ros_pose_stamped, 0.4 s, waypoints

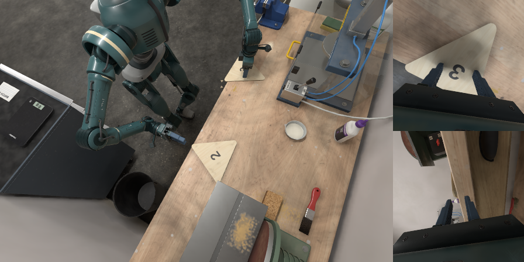R 378 -322 876, 100 1 0, 0 0 -100, 29. L 487 164 898, 0 0 -100, 33 -94 0, 70. Camera 633 -510 1752, -24 28 -93, 88 47 -8
right_pose: {position: {x: 0.3776, y: -0.3220, z: 0.8760}, orientation: {x: -0.502, y: 0.498, z: -0.495, w: 0.505}}
right_gripper: {position: 0.0295}
left_pose: {position: {x: 0.4871, y: 0.1642, z: 0.8979}, orientation: {x: 0.986, y: 0.166, z: 0.001, w: 0.000}}
left_gripper: {position: 0.0700}

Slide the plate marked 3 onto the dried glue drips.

right_pose: {position: {x: 0.3783, y: -0.3223, z: 0.8761}, orientation: {x: -0.503, y: 0.498, z: -0.495, w: 0.504}}
left_pose: {position: {x: 0.4954, y: 0.0786, z: 0.8929}, orientation: {x: 1.000, y: -0.008, z: 0.001, w: 0.000}}
